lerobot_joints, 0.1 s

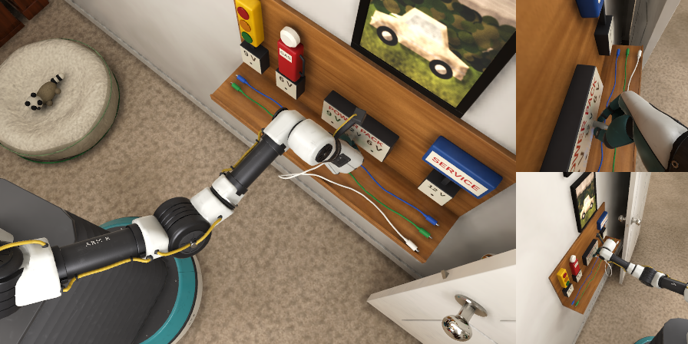R joints 47 33 53 12 -73 109, 610 -590 105, 68 20 -71, -27 -82 -50, 3, tips 15 35 124, 16 60 126, 7 45 62, -10 43 56, -22 42 51. Torso joints 349. Base. Camera 177 -639 1105, 25 20 -95, 44 -90 -7
{"j1.pos": 47.1, "j2.pos": 33.0, "j3.pos": 52.6, "j4.pos": 11.7, "j5.pos": -73.5, "j6.pos": 109.0, "grip.pos": 3, "thumb_x.pos": 14.7, "thumb_y.pos": 34.8, "thumb_z.pos": 124.1, "index_x.pos": 15.7, "index_y.pos": 59.8, "index_z.pos": 125.8, "middle_x.pos": 6.9, "middle_y.pos": 45.4, "middle_z.pos": 62.4, "ring_x.pos": -10.3, "ring_y.pos": 42.9, "ring_z.pos": 56.1, "little_x.pos": -22.0, "little_y.pos": 42.2, "little_z.pos": 51.0, "t1.pos": 349.0, "forward.pos": 0.0, "left.pos": 0.0, "turn_left.pos": 0.0}

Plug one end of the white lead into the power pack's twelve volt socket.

{"j1.pos": 46.1, "j2.pos": 33.6, "j3.pos": 54.7, "j4.pos": 12.5, "j5.pos": -74.7, "j6.pos": 109.4, "grip.pos": 10, "thumb_x.pos": 14.2, "thumb_y.pos": 27.3, "thumb_z.pos": 124.1, "index_x.pos": 14.7, "index_y.pos": 66.3, "index_z.pos": 125.2, "middle_x.pos": 6.8, "middle_y.pos": 45.0, "middle_z.pos": 64.8, "ring_x.pos": -10.4, "ring_y.pos": 42.4, "ring_z.pos": 57.0, "little_x.pos": -21.4, "little_y.pos": 42.0, "little_z.pos": 51.7, "t1.pos": 349.0, "forward.pos": -0.1, "left.pos": -0.1, "turn_left.pos": 0.0}
